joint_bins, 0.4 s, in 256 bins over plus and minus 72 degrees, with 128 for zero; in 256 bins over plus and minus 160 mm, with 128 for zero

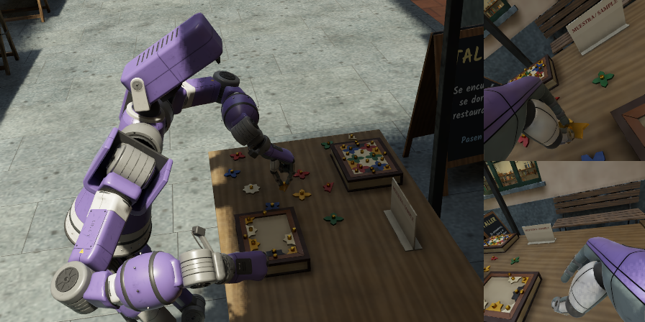R joints 162 125 -128 116 -70 70 -171, 335 -346 212, -5 71 -71, 100 7 0, 15, tips 15 26 124, 15 68 125, 6 44 74, -10 40 66. L joints 87 57 -87 136 31 -89 94, 417 172 101, 0 -1 -100, -97 -24 0, 0, tips 15 -37 124, 16 -59 125, 7 -44 63, -10 -43 56. Torso joints 470. Base. Camera 438 -1413 1135, -8 85 -51, 100 4 -9

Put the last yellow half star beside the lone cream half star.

128 128 128 128 128 128 128 38 128 128 128 128 128 128 128 128 128 128 128 128 130 91 127 116 133 94 161 0 128 128 128 128 128 128 128 128 128 128 128 128 127 128 128 128
